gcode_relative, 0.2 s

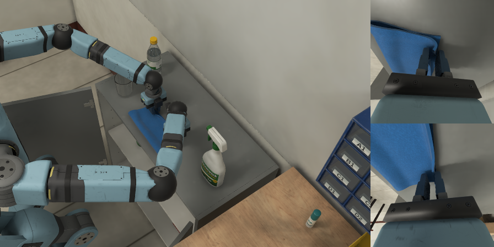R 664 -221 828, -1 0 -100, 100 -5 -1, 15. L 672 -41 828, 0 0 -100, 100 -4 0, 18. Camera 109 -990 2178, 37 48 -80, 82 -57 4

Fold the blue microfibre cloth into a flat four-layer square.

T1 G91 G1 X0.3 Y-0.1 Z-0.4 A0.0 B0.0 C0.0 S36.0
T2 G91 G1 X0.2 Y-0.2 Z-0.7 A0.0 B0.0 C0.0 S35.8
